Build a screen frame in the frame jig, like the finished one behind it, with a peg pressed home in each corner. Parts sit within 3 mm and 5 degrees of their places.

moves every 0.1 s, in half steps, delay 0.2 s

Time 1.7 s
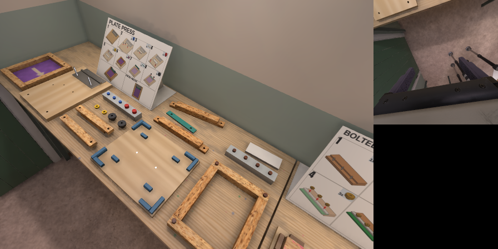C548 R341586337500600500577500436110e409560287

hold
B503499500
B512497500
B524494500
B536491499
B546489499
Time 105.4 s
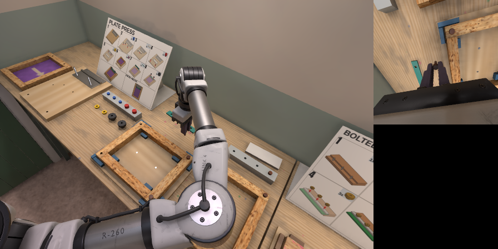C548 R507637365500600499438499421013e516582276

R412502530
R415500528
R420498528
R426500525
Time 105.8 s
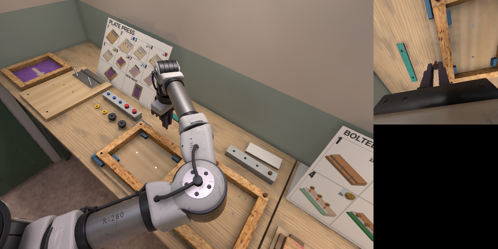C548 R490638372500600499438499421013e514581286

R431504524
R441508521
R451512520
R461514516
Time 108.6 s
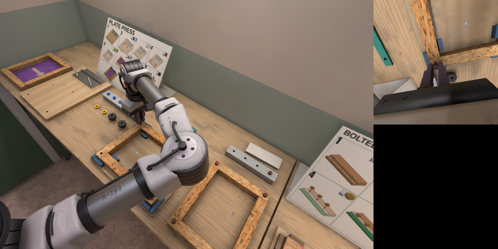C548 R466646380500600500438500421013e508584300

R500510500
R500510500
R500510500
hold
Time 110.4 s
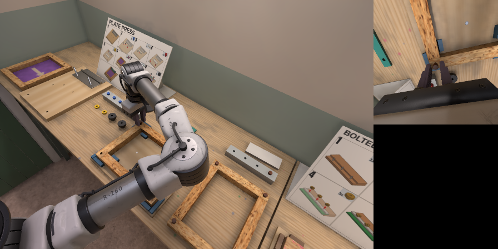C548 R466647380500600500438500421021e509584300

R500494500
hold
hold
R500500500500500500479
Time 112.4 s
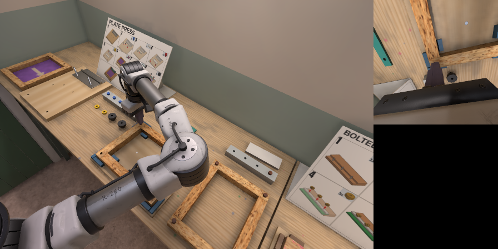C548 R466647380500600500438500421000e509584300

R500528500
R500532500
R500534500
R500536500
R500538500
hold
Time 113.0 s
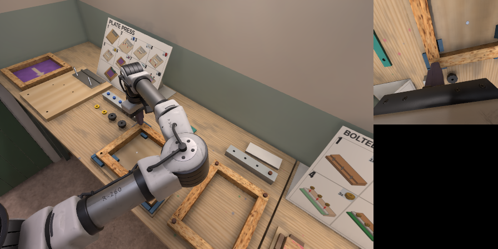C548 R466648380500600501438501421000e509585301

hold
R500530500
R499524501
R499518501
R499512501499500501521
hold
R500510500
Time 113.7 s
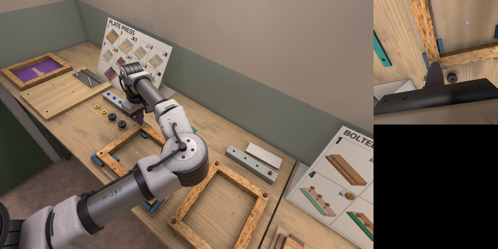C548 R466648380500600500438500421000e509585301

hold
R500512500
hold
hold
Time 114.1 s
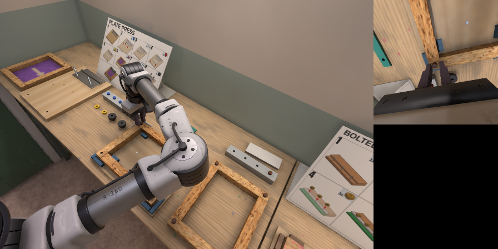C548 R466648380500600500438500421021e509585301

hold
hold
hold
hold
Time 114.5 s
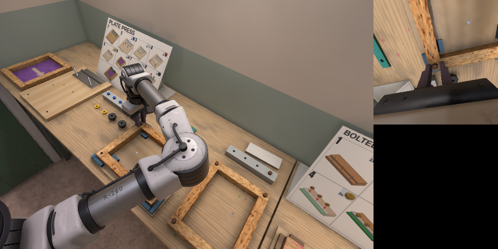C548 R466649380500600500438499421021e509585301

hold
hold
R500500500500500500479
hold
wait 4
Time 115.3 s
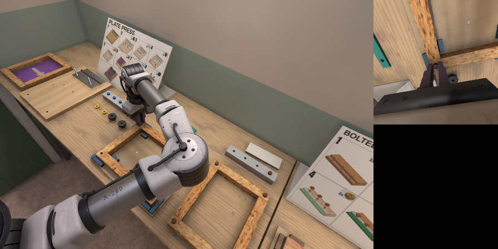C548 R466649380500600500438500421012e509585301

hold
hold
hold
R500500500
R499498501
hold
hold
R500498500
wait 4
R500500500
R500502500
hold
hold
R500502500500500500518
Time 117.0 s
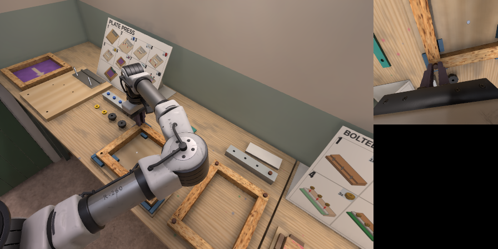C548 R466649380500600500438500421012e509585301

hold
hold
hold
hold
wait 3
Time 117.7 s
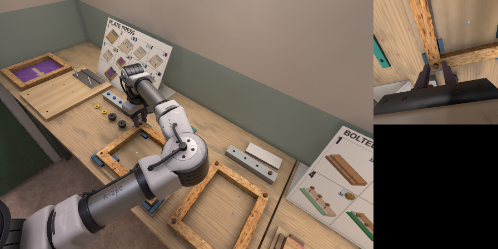C548 R466649380500600500438500421030e509585301

R501476499
R507454496
R529446488
R552454480
R572472473
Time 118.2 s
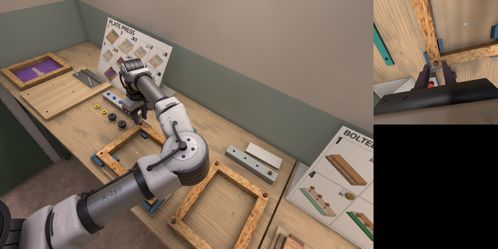C548 R468642379500600500438500421030e509582298

R581490468
R586500467
R586500467
R584498465
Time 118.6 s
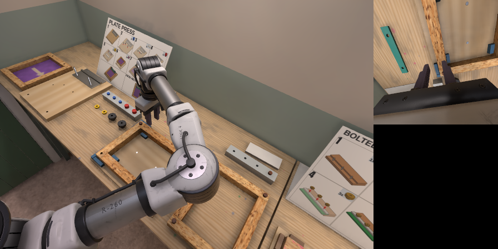C548 R484638373500600500438500421030e513581287

R583500464
R586502464
R588506467
R590504466
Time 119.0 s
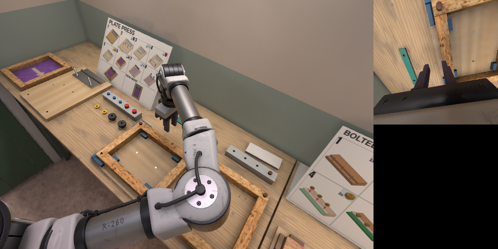C548 R502638366499600500438500421030e516582277

R591502464
R589500464
R584500465
R584500465
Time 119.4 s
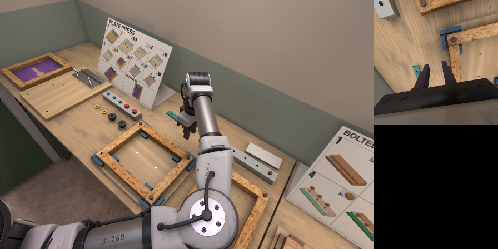C548 R518639359499600500438499421030e518584270

R588500467
R590500468
R590500468
R591500467
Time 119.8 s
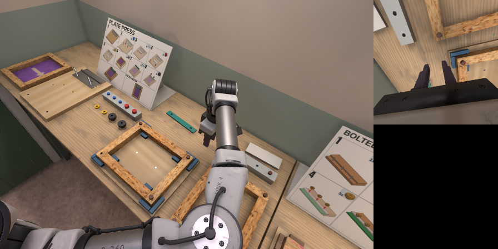C548 R538639352499600500438499421030e519585264

R593500463
R590502466
R587502465
R587504468
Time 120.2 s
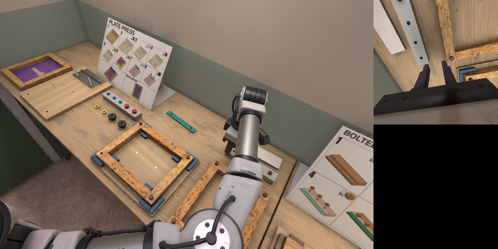C548 R557639344499600500438499421030e519587263

R590506466
R587508465
R584508465
R574512472
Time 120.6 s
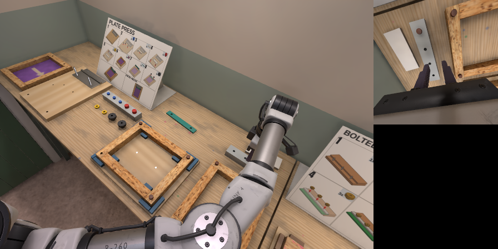C548 R575640337499600500438499421030e519589267

R564522475
R546534483
R530542489
R514542495
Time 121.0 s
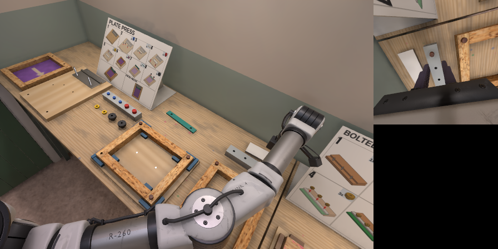C548 R588644332499600500438499421030e519593275

R506538498
R501522499
R501510499
hold
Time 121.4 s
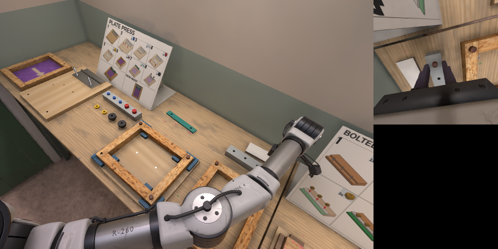C548 R590652331499600500438499421030e519596276

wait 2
R501502501
R503502500500500500470
R503502500
hold
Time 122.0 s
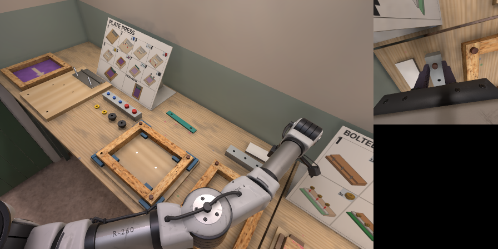C548 R591652331500600500438500421030e519597276

hold
R500500500
hold
hold
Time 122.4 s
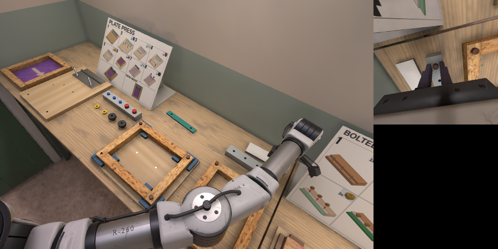C548 R591652331500600500438500421013e519597277

hold
R500478500
R497454500
R487436501
R474434501
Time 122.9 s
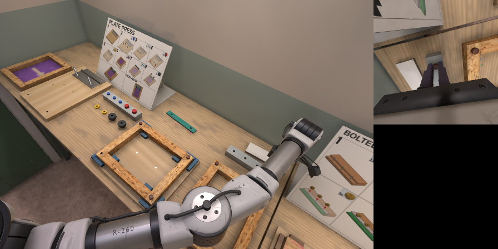C548 R591650331500600500438500421013e519595277

R449446503
R425464505
R410484505
R407494507
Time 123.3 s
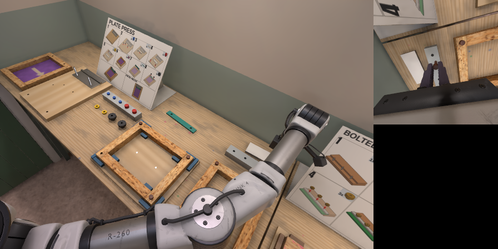C548 R584638331500600500438500421012e519588266

R407500510
R407500510
R405500507
R401500505
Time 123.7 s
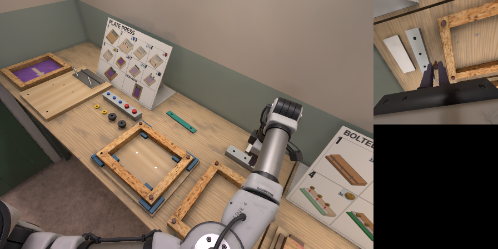C548 R565636333500600499438500421012e519585254

R402502507
R403502511
R403502511
R402500510
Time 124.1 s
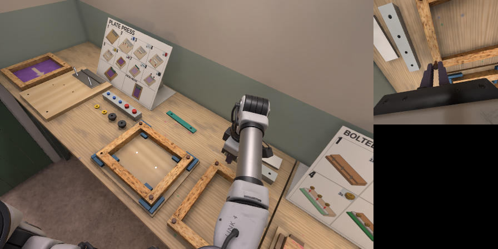C548 R545636334500600500438500421012e517583248

R402500507
R403500506
R406500506
R406498506
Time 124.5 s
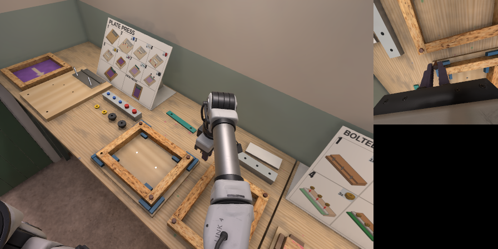C548 R527636336500600500438500421012e517582246

R406496509
R406496511
R406500511
R406504509
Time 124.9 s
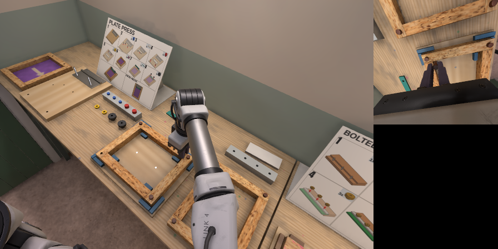C548 R505636338500600500438500421012e516578249

R407504507
R409502506
R409502506
R409504506
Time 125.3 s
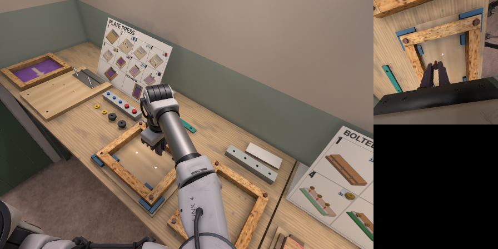C548 R486636339500600500438500421012e516576255

R409502506
R409500509e494492559
R409500509e499514571
R410502507e497522575
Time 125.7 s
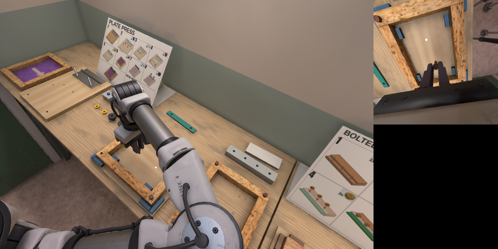C548 R467637341500600500438500421012e515573266

R416502508
R422502505
R435506505
R446512502
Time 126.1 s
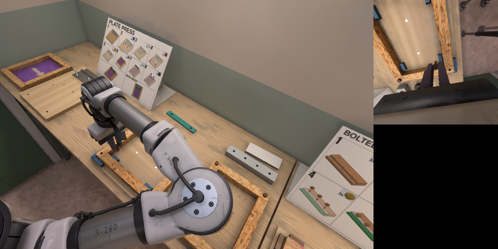C548 R449637342500600500438500421012e513574281

R460518503
R469520504
R481514503
R493506498
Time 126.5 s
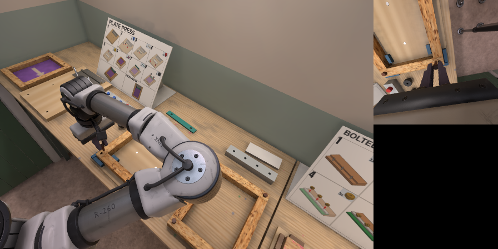C548 R440639343500600499438500421012e510573288

R499500499
hold
hold
hold
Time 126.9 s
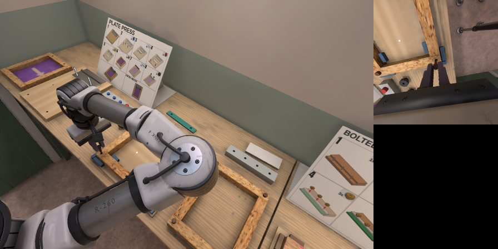C548 R437641343500600500438500421012e510573290

hold
R499500499
R496502498
R496504498
R499508499
R500508500
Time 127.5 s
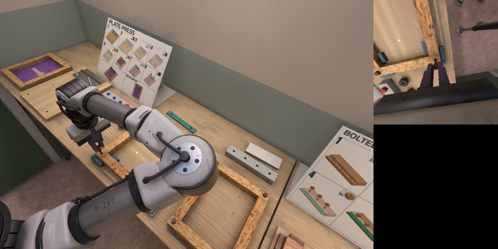C548 R437641343500600500438500421012e510573290

R501508501
R500510500
R500510500
R500510500
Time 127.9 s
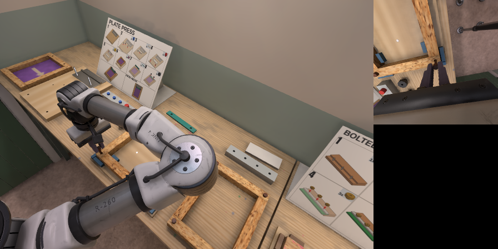C548 R437643343500600500438499421012e510574291

R500508500
R499510499
R499510499
R499510499
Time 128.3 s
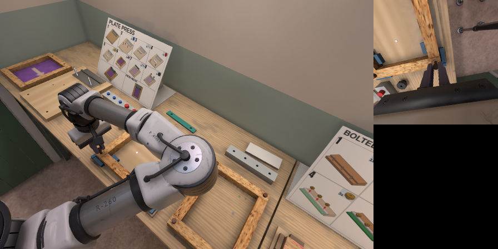C548 R437645343500600500438500421013e510574291

R499510499
R499510499
R500510497
R500510497
